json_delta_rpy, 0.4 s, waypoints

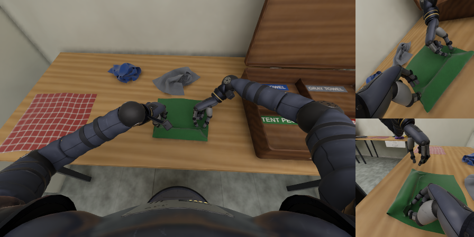R 457 -108 26, -58 5 -81, 12 99 -2, 9, tips 15 30 124, 16 64 125, 6 43 74, -10 41 64, -22 39 59. L 439 76 82, 0 0 -100, -92 38 0, 18, tips 15 -30 124, 24 -63 125, 6 -63 125, -10 -40 66, -21 -39 60. Base. Head 0 58. Camera 119 0 621, 53 0 -85, 0 -100 0

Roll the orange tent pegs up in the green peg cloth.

{"right": {"position": {"x": 2.3, "y": -1.1, "z": 3.7}, "rotation": {"roll": 0.0, "pitch": 0.5, "yaw": 0.0}, "thumb": {"thumb_x": 0.5, "thumb_y": 0.1, "thumb_z": 0.0}, "index": {"index_x": 0.0, "index_y": -0.2, "index_z": 0.0}, "middle": {"middle_x": -0.1, "middle_y": -0.1, "middle_z": 0.4}, "ring": {"ring_x": 0.0, "ring_y": -1.0, "ring_z": 1.6}, "little": {"little_x": 0.7, "little_y": 0.2, "little_z": -0.6}}, "left": {"position": {"x": 0.1, "y": 0.0, "z": -0.1}, "grip": 0.20, "thumb": {"thumb_x": -0.3, "thumb_y": 0.1, "thumb_z": -0.2}, "index": {"index_x": 0.0, "index_y": 1.1, "index_z": -0.1}, "middle": {"middle_x": 0.1, "middle_y": -0.3, "middle_z": 0.1}, "ring": {"ring_x": -0.2, "ring_y": -0.1, "ring_z": -1.1}, "little": {"little_x": 0.2, "little_y": 0.0, "little_z": 0.1}}, "head": {"pan": -0.9, "tilt": 0.0}}
